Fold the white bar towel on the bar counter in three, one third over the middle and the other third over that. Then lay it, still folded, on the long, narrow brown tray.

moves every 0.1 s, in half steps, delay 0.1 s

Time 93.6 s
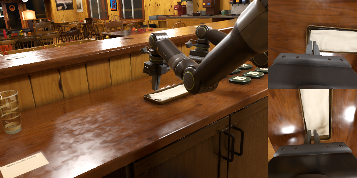C518 R570593550483598488442500582008e631560508 L516593517490599514581500558004e549562445

hold
hold
R518490498507500505540 L496490482507500505540
R538478498514500509540 L490478465515500511540
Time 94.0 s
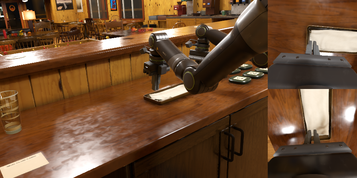C518 R571592550482598490442497582008e632562507 L516592516489598516581500558004e549563443

R559466497522500516540 L484466444522500516540
R571458499527500519540 L479458431527500521540
R580454499529500520540 L475456424529500522540
R578454500529498522535 L474454426529500520540
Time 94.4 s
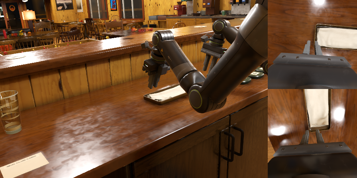C518 R586583550469595509444474579039e647573503 L511584502476591534581500558029e551576429

R576454502529498522500 L472454428529500520531
R574456502527500521500 L475456430529500520500
R557464500522500516500 L482466445522500518500
R538476498514500509500 L488478462515500511500
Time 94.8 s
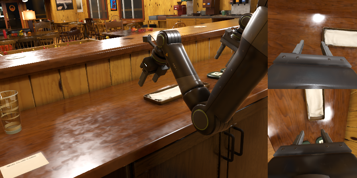C518 R602574550455585527450451571060e668578503 L506575488463577552581500558060e549583412

R518488500507500505500 L494490481
L497498495
hold
hold
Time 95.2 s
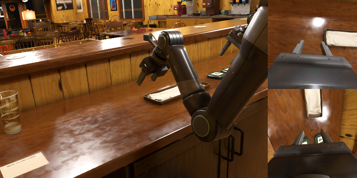C518 R604573551453583530451447569060e672578503 L505574486462575554581500558060e547584409

R501498496
hold
hold
hold
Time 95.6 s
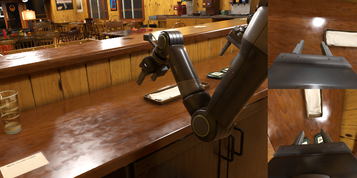C518 R604573550453583530451448569060e672578503 L505573486462575554581500558060e547584409

hold
hold
hold
hold
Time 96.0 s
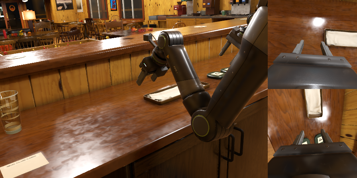C518 R604573550453583530451448569060e672578503 L505574486462575554581500558060e547584409

hold
hold
hold
hold
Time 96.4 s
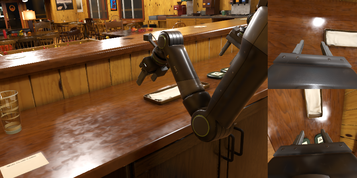C518 R604573550453583530451448569060e672578503 L505574486462575554581500558060e547584409

done
